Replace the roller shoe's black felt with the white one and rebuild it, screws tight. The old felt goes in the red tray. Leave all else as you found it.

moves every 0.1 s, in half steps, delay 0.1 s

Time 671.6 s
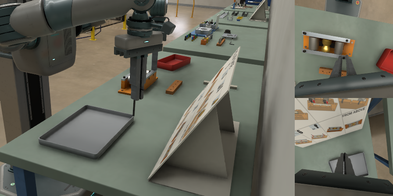C524 R496581435500600500430500429005e414535442 L512602571500600500526500597016e511522656

L500498502500632500500
L497500504500632500500e514534502
L497500504500630500500
L500498502500630500500
L500500502500630500500e510530500
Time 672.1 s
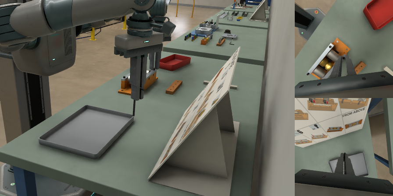C524 R496581435500600500430500429005e414535442 L512602572500600500596500528016e514529657

L500500502500630500500
L498500502500632500500
L498498502500632500500
L498498502500632500500e509528497
L500498502500630500500
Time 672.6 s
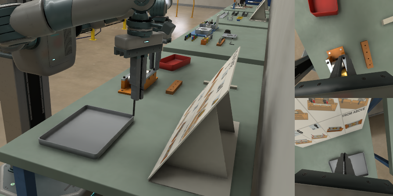C524 R496581435500600500430500429005e414535442 L512602571500600500573500432016e516535657

L500498502500630500500
L500498502500630500500e507524495
L498500502500630500500
L497500504500630500500
L497500504500626500500
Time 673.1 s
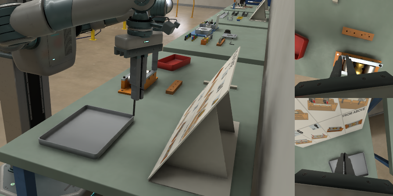C524 R496581435500600500430500429005e414535442 L512602571500600500480500402016e517540657

L500498502500590500500e503514494
L500498502500546498500
hold
hold
L498498502500500500500
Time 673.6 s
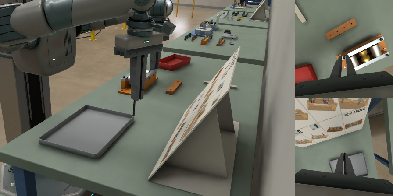C524 R496581435500600500430500429005e414535442 L512602572500600500435500424016e518542656

L500498502500494500484
L500498502500458500500
L500498502500416500500
L499498504500384500500
L500498502500372500500e496478501
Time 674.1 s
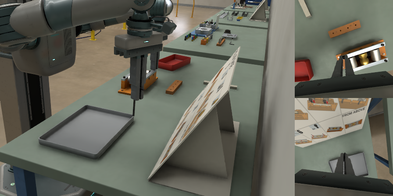C524 R496581435500600500430500429005e414535442 L512602571500600500462500407009e517541656

L500498502500368500500
L500498502500368500500
L500498502500370500500e494476501
L500498502500370500500
L500498502500370500500
